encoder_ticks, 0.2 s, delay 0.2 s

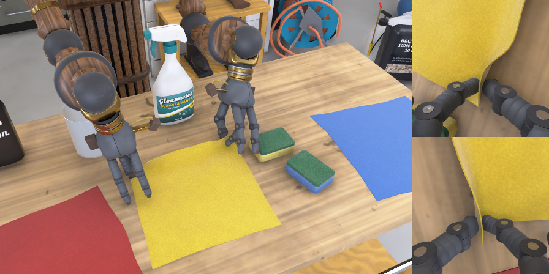R joints 42 -9 68 4 -110 13, 659 -121 27, -1 17 -99, 99 -11 -3, 0, tips 0 -9 146, 23 77 145, 0 6 148, -23 77 145. L joints 25 -5 92 16 -92 16, 658 122 30, 39 -36 -85, -91 -26 -31, 0, tips 0 11 146, 23 -78 145, 0 -6 148, -23 -78 145. Torso joints 781. Camera 1283 -208 706, -66 29 -69, 40 92 0
2523,1951,2822,2088,802,2199,0,0,-9,146,23,77,145,0,6,148,-23,77,145,2329,1994,3096,2235,1001,2235,0,0,11,146,23,-78,145,0,-6,148,-23,-78,145,781

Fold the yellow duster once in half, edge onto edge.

2514,1942,2827,2060,793,2190,0,0,2,141,23,77,145,0,-11,140,-23,77,145,2311,1991,3111,2226,1003,2225,1,0,0,141,23,-78,145,0,12,140,-23,-78,145,781
